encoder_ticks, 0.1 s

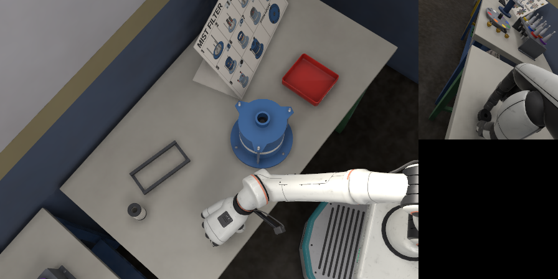R joints -6 14 116 43 36 -95, 594 165 884, 1 -1 -100, 64 77 0, 10, tips 22 45 177, 22 90 178, 10 64 89, -14 61 79, -31 60 72. Torso joints 461. Camera 474 298 2308, 18 -27 -95, -95 -29 -9
1975,2212,3371,2538,2455,969,10,22,45,177,22,90,178,10,64,89,-14,61,79,-31,60,72,461

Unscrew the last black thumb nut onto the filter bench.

1975,2214,3372,2544,2453,964,0,23,59,173,24,76,174,9,64,89,-15,61,80,-30,60,72,461
